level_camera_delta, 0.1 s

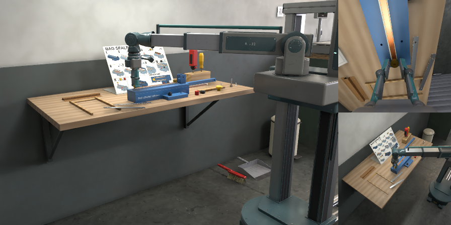R -180 315 1666, 0 100 0, 47 0 -88, 26. Base. Camera 1227, 0 27 96, 100 1 0

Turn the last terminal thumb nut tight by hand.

R499500501500424500500 B500500500
